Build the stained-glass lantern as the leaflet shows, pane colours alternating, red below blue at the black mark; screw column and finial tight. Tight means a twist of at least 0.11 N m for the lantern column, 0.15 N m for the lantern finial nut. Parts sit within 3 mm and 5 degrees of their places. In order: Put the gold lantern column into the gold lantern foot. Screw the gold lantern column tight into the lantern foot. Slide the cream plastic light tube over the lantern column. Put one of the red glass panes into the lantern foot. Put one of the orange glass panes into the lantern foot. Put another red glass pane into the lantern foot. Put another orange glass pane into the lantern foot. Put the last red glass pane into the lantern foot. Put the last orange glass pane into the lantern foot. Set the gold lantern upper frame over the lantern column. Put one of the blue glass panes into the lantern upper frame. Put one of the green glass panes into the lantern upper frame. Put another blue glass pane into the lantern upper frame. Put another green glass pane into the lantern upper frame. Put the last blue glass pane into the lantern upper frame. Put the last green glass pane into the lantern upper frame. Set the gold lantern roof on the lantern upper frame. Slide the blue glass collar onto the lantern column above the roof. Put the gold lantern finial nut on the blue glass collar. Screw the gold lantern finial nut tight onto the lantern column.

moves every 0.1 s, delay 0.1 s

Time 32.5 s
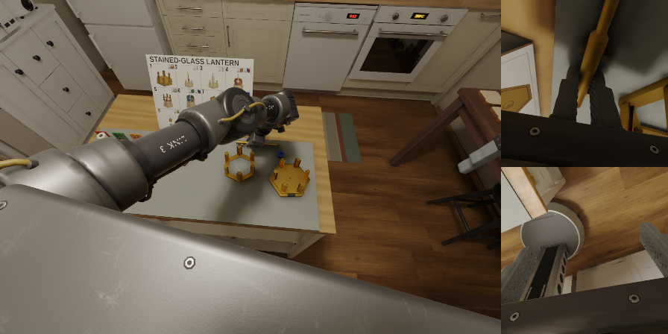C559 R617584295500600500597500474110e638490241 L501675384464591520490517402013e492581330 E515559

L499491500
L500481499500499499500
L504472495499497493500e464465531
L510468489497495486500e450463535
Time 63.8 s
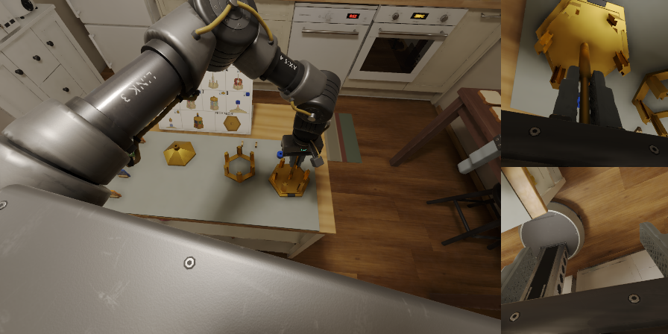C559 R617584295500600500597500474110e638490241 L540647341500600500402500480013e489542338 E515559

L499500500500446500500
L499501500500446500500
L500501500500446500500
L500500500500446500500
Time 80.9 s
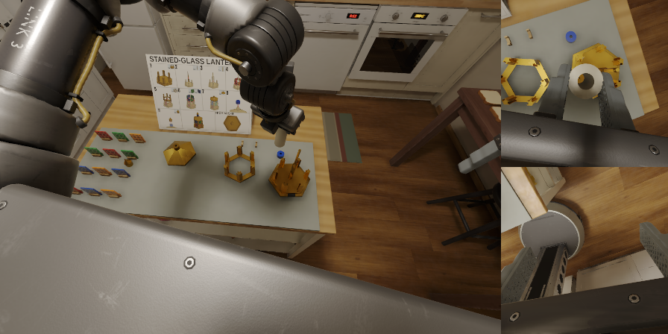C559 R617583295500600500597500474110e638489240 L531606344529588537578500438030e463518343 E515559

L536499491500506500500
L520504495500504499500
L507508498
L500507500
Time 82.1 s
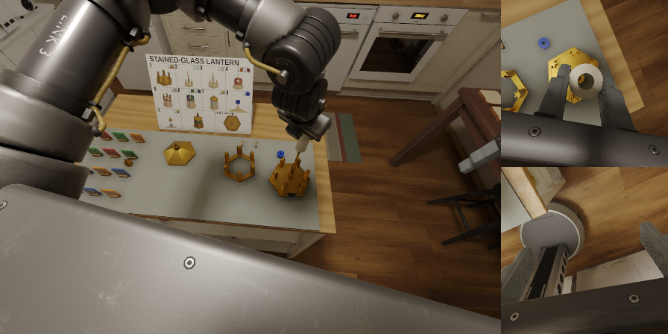C559 R617583295500600500597500474110e638489240 L541609342532588535574500433030e470521342 E515559

L500505499
L500504499
L500504500
L500503500
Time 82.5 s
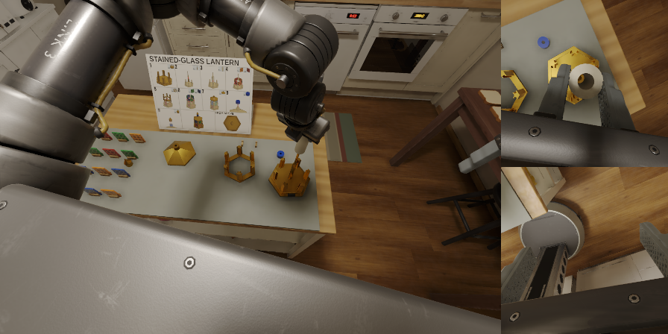C559 R617583295500600500597500474110e638489240 L541611342532588535574500433030e470522342 E515559

hold
L499500500
hold
hold
L500508500
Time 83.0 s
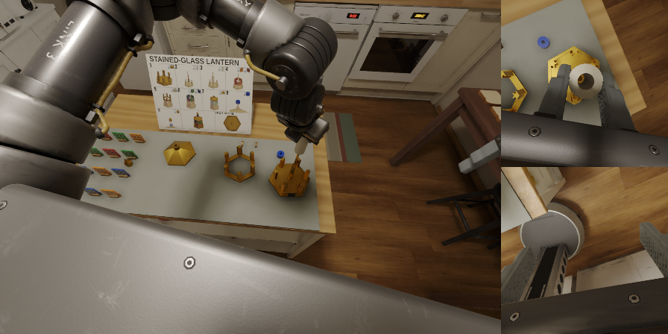C559 R617583295500600500597500474110e638489240 L541611342532588535574500433030e470523342 E515559

L500519500
L500530500
L500536500
L500535500
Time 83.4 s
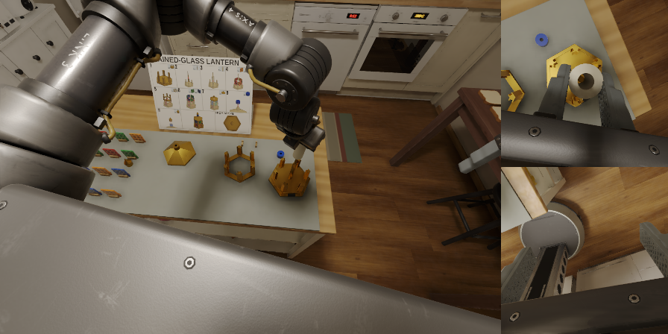C559 R617583295500600500597500474110e638489240 L541622342532588535574500433030e472532344 E515559

L499530499
L499528499e506520501
L500529499
L500532500
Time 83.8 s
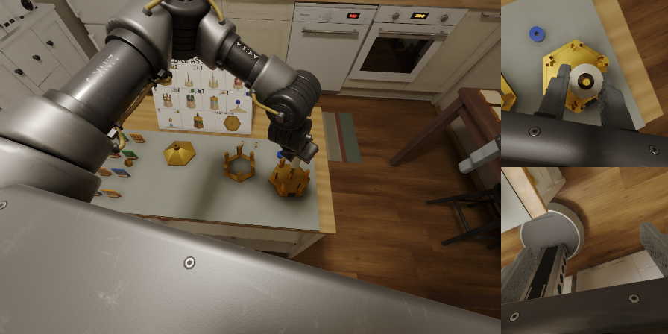C559 R617583295500600500597500474110e638490241 L541635342532588535574500433030e474541345 E515559

L499537500
L499537500
L499536500
L500528500
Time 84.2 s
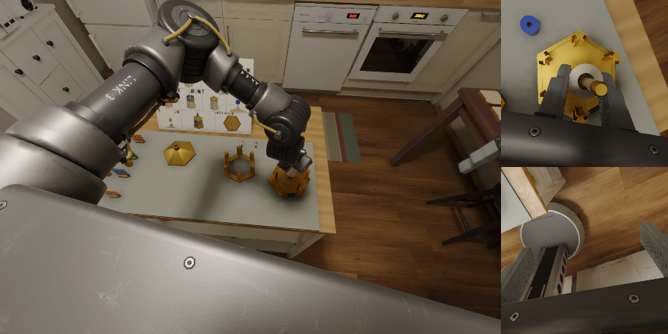C559 R617583295500600500597500474110e638490240 L541652342532588535574500433030e474554345 E515559

L500520500
L500511500
L500506500
hold
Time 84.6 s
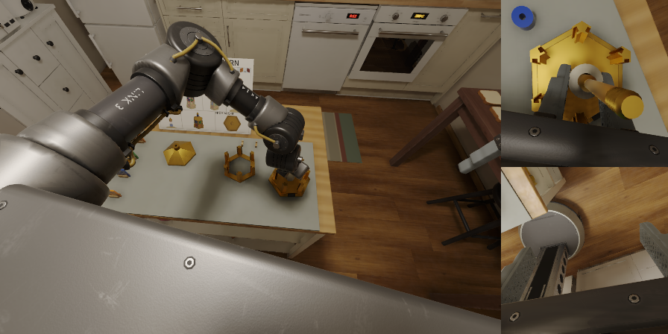C559 R617583295500600500597500474110e638490240 L541656342532588535574500433030e474559345 E515559

L500501500500500500514
hold
hold
hold
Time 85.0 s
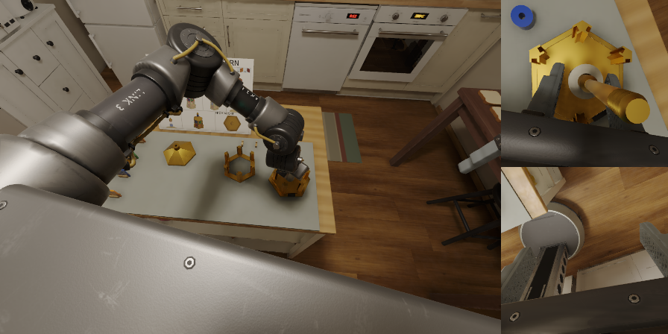C559 R617583295500600500597500474110e638490240 L541656342532588535574500433044e474559345 E515559

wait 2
L499490499
L499480499e502481500
L497477498500499500500e501479501
L493478496500498500500
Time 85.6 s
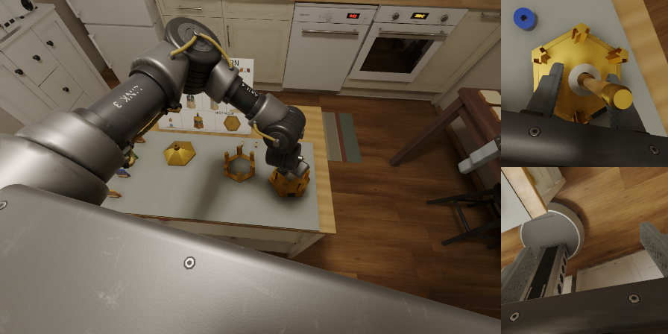C559 R617583295500600500597500474110e638490240 L541651342532588535574500433044e475554345 E515559

L482478495500495500500
L469478495500491501478
L457480497500488501500
L449483500500486500500
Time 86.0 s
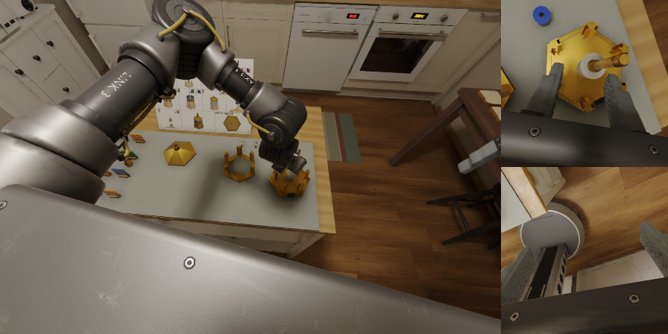C559 R617584295500600500597500474110e638490241 L532642340528588538580500440041e471546346 E515559

L443485504500484500500e479480505
L442488506500482500500e479481504
L442491507500481501500e480483503
L442493508500481501500e477484503
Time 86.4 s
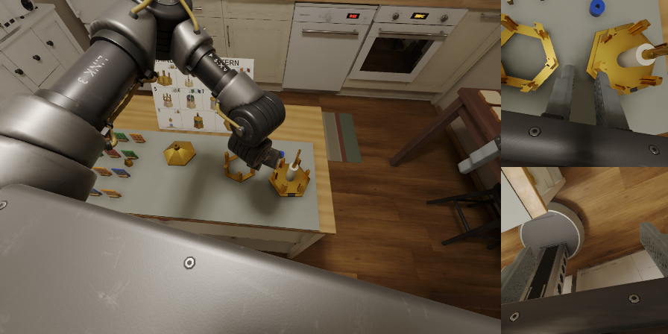C559 R617584295500600500597500474110e638490241 L509636341520588543592499460022e461539348 E515559

L441495510500480501500e482478500
L440495510500479501500e480478500
L440496510500478501500e474485501
L440498511500478501500e466492502
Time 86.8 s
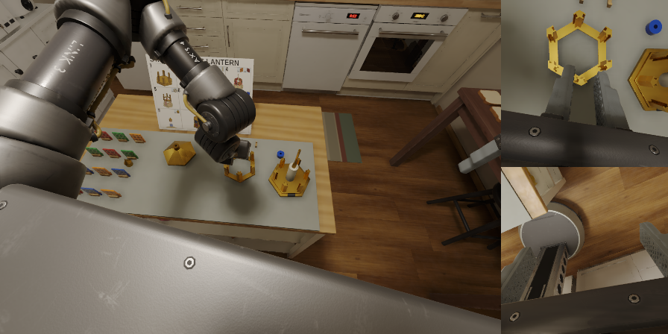C559 R617584295500600500597500474110e638490241 L485634345506588547599500487022e451532349 E515559

L441499511500477500500e462494501
L440499511500477500500e458495499
L440500511500477501500e454496498
L441500511500477501500e450499495
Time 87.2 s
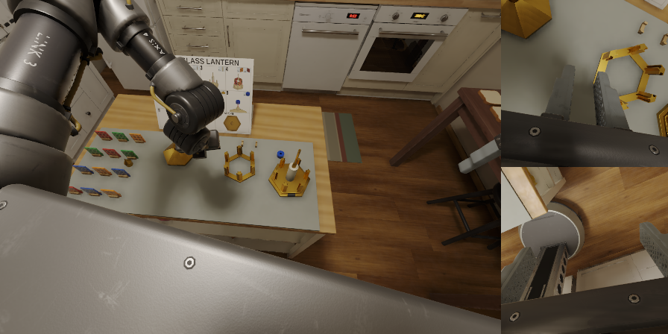C559 R617583295500600500597500474110e638489240 L461633350491588546598499519022e433529349 E515559

L442502511500477501500e446504493
L442503511500477500500e444504488
L443503510500477500500
L443504510500478500500
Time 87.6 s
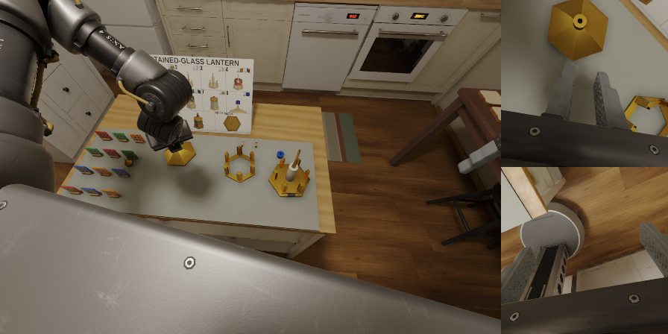C559 R617583295500600500597500474110e638490240 L434634355475588540584500554022e411531344 E515559

L443504511500478501500
L443505511500478501500
L443506511500479500500
L443508512500479500500e458515476
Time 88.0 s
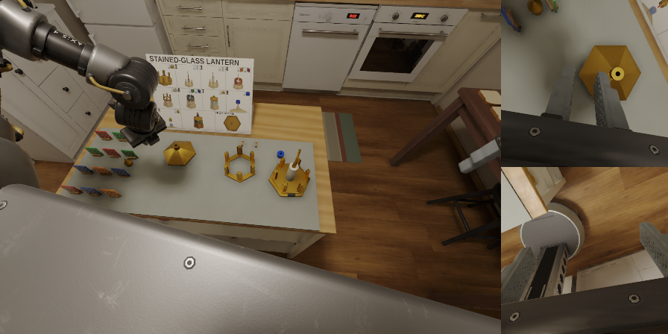C559 R617583295500600500597500474110e638489240 L413636359465588531566500575022e391534335 E515559

L444510512500479500500e463519477
L445511511500480500500e471518480
L445513511501482500500e475519481
L447514511501483501500e481520485
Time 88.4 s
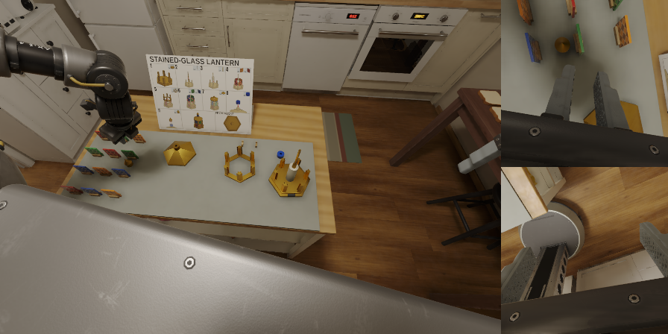C559 R617583295500600500597500474110e638490240 L390640364458589519542500591022e378542327 E515559

L449518511500484501500e487523490
L451522511500484500500e492522494
Re500500502 L457527509501486500500e497524498
L467529508501489500500e503524502
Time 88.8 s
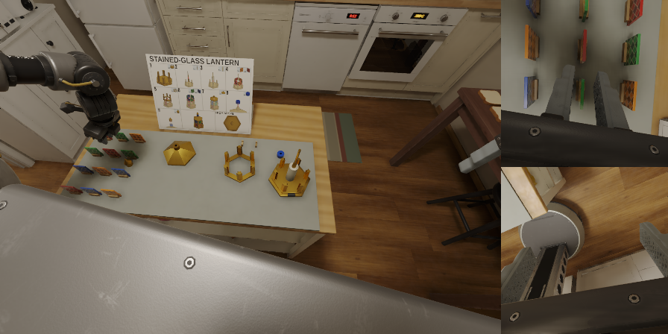C559 R617583295500600500597500474110e638490241 L369649369454589508519501598022e374551324 E515559

L481525505501493500500e505520504
L493518503501496500500e505516504
L500509501e502511501
hold
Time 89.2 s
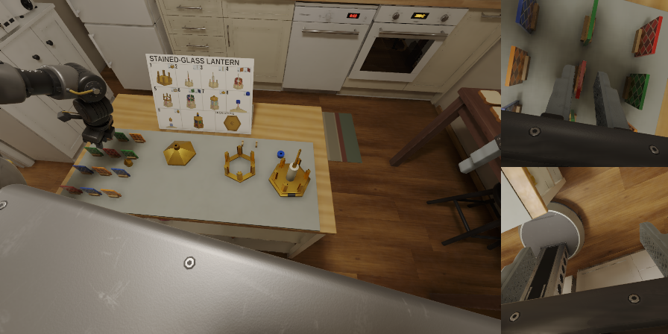C559 R617583295500600500597500474110e638489240 L361657370454588504510500600022e376557325 E515559

L501500500500500500500
hold
L500500500
L500504499
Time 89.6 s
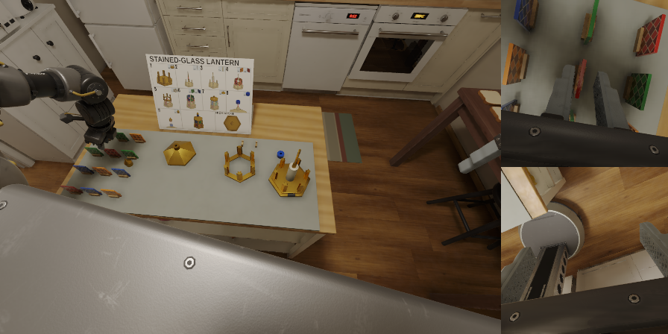C559 R617583295500600500597500474110e638490240 L362658370454588504509500600022e376558325 E515559

L501513499
L502519499
L501521500
L500518500
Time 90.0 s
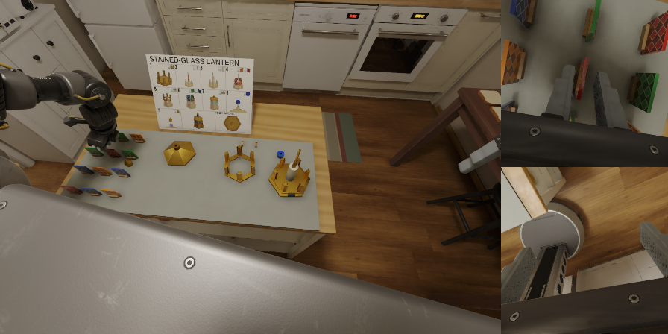C559 R617583295500600500597500474110e638490241 L362664370453588504509500600022e378562326 E515559

L500512500
L500505500
hold
hold
